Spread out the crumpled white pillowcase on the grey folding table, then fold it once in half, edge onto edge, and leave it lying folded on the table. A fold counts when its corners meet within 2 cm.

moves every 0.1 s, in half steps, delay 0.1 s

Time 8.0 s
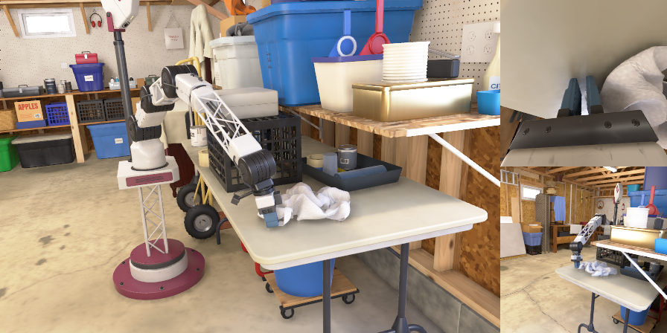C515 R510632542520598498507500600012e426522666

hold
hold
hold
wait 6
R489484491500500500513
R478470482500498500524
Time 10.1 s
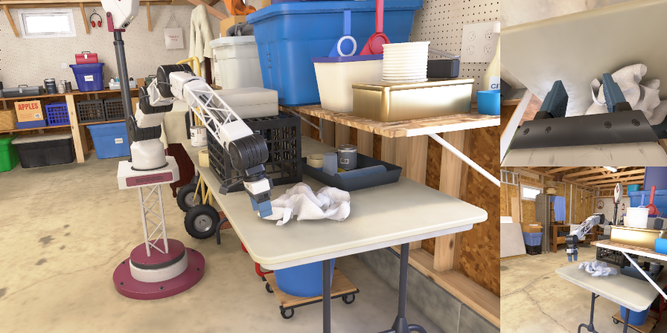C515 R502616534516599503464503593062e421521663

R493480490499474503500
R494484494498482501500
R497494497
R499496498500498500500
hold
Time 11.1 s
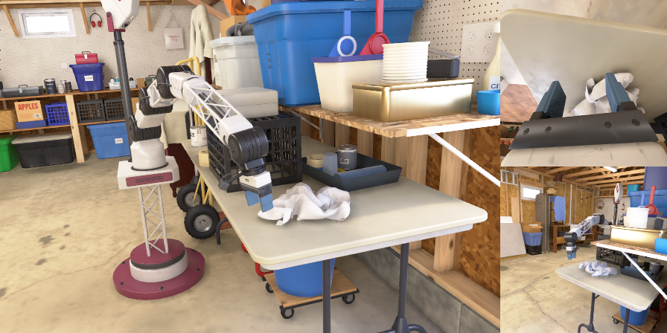C515 R501613532512599504443504582066e422522662

R511514509497470503500
R512514511495470504496
R512512511495470504500
R512514511495470504496
R514516510497470503500
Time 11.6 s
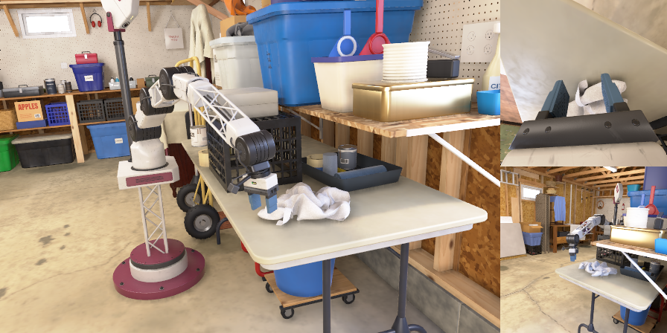C515 R504617535508600503422504562050e425523663

R514514510497470503497
R511514509495468506500
R511512509495468506496
R511514509497470503500
R509518510497472503500
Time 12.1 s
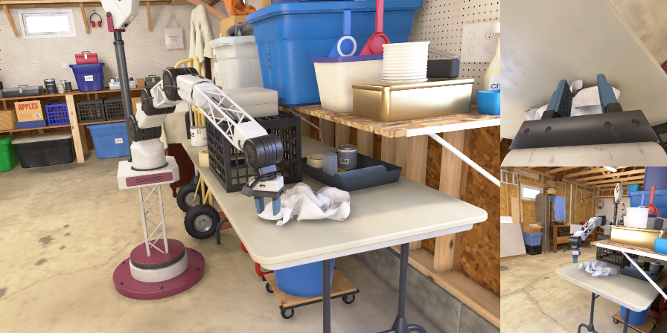C515 R507620537504600501408503540043e427525665

R512528513497480503500
R516540516498488501500
R513542515
R507536510500498500500
R502530506
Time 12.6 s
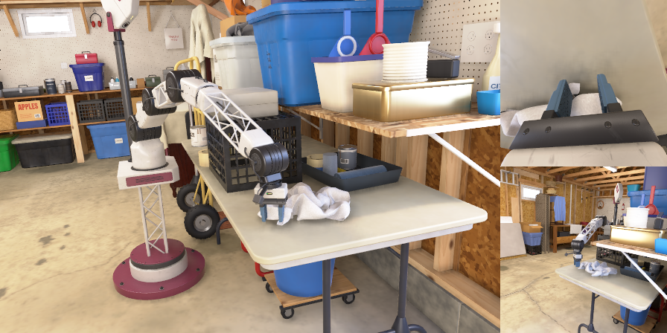C515 R511629541502600500403502524043e431528665

R501526502
R500514500
hold
hold
R500506500500500500489
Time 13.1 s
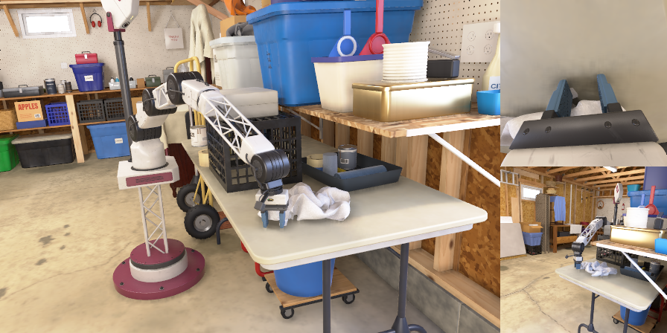C515 R511633541503600500403503524043e431529665

hold
hold
hold
hold
R498504501
R498504501499500503489
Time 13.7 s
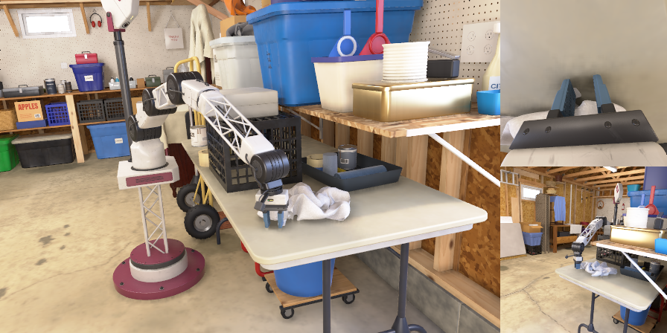C515 R511633541503600500403503524032e431529665

hold
hold
R500506500501500502489
hold
R498506501
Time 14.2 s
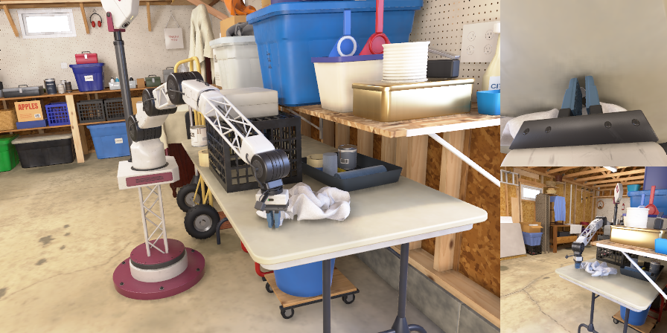C515 R511633541502600500403502524010e431529665

hold
R498506501500500500495
R498506501500500500495
hold
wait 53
R494486495
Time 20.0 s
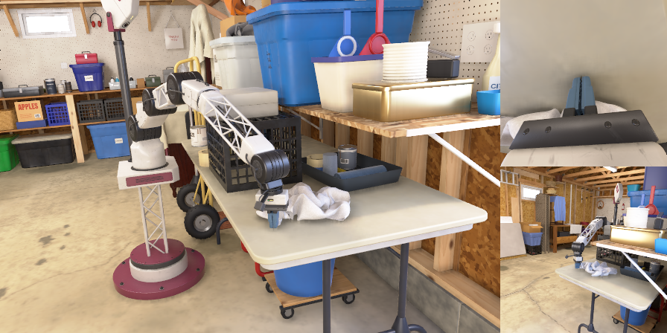C515 R511633541503600500403503524001e431529665

R486466490
R483446484
R483440484
R479436486500504500500
R474434485501508502500
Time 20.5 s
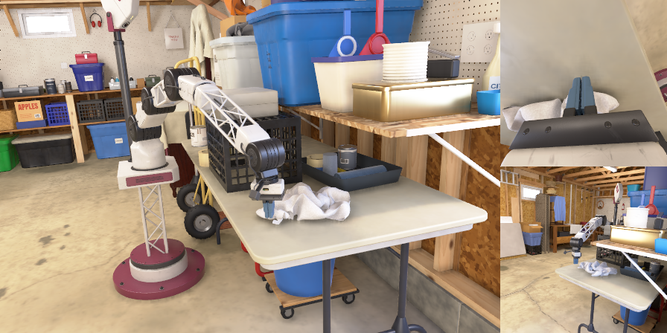C515 R506620538502600500403502525001e427523665

R467426483501512502500
R461418481501516502500
R459412482500518500500
R459416483501520502500
R459414482501520502500
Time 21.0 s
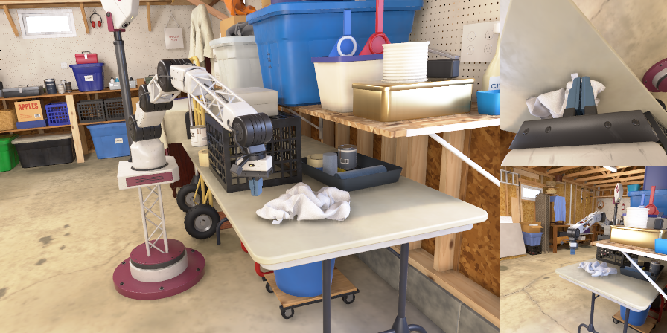C515 R496598533501600499408501539001e421513666

R457416482501520502500
R459416483501518502500
R464418484500518500500
R469434487500514500500
R476454489501510502500
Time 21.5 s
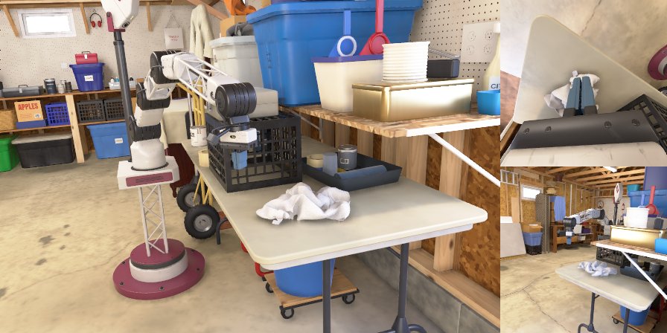C515 R486576529500600499416501554001e414506667

R487478493503506501500
hold
R500500500500500500500
hold
R501500502500500500505
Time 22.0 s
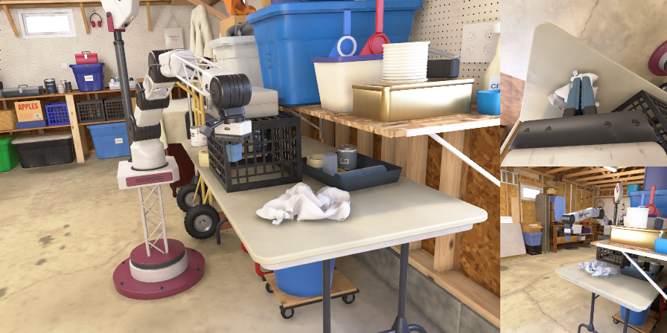C515 R484574528500600500417500556001e413506666

R503506503499508498500
R508512504499516498508
R513518507501522497500
R515524508501528496504
R515526508501532496500
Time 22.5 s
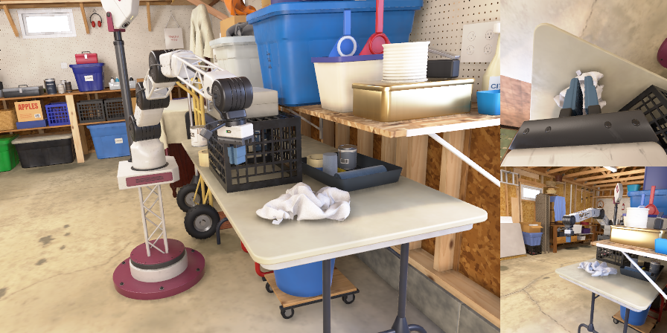C515 R486576529502600500425501566012e414506667

R516526510501532496505
R518526509501532496500
R518524509503534495505
R516526510503534495500
R516526510500532494505
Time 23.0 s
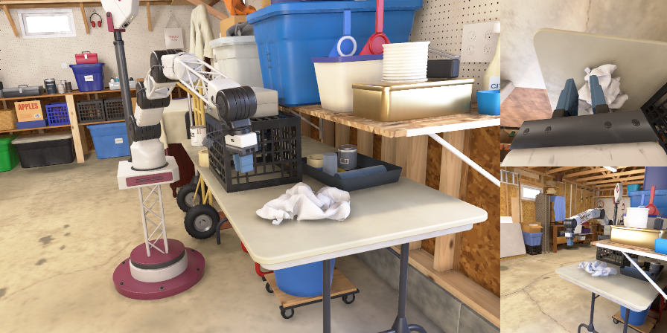C515 R491584532507600500452503588022e415506668

R518524509500532494500
R517524507501532496505
R517524507501532496500
R518526509501532496505
R516526510501532496500
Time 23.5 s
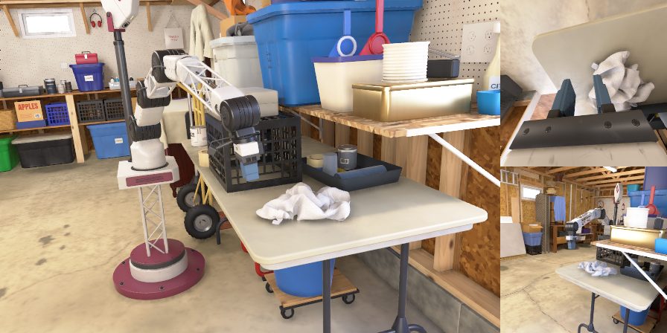C515 R495590534511599498478504597037e417506669

R516526510501532496505
R518524509501532496500
R518524509501532496505
R515526508501532496500
R515526508501532496505
